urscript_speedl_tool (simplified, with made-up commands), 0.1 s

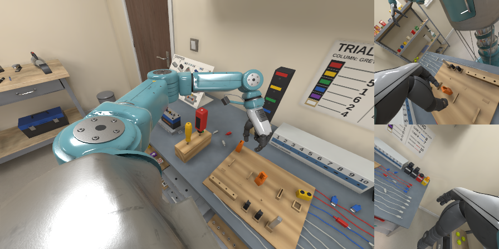R 501 178 -319, 0 100 0, 87 0 49, 96, tips 15 -12 123, 21 106 124, 4 106 125. L 238 395 355, 2 100 1, -41 0 91, 22, tips 15 -20 124, 16 -71 125, 6 -43 74. Base. Head 61 40. Camera 583, 0 65 76, 100 0 0

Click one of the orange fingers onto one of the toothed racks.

right: speedl(in_tool([0.000, 0.000, 0.000, 0.00, 0.00, 0.00]), a=5)
right: rq_move(0)
right: set_thumb([0.000, 0.000, 0.000])
right: set_index([0.000, 0.000, 0.000])
right: set_middle([0.000, 0.000, 0.000])
left: speedl(in_tool([-0.066, -0.164, 0.119, -0.03, 0.04, 0.06]), a=5)
left: rq_move(198)
left: set_thumb([-0.008, 0.054, 0.014])
left: set_index([-0.009, -0.070, 0.013])
left: set_middle([0.000, 0.000, 0.020])
set_base([0.000, 0.000, 0.00])
set_head([0.00, 0.00])
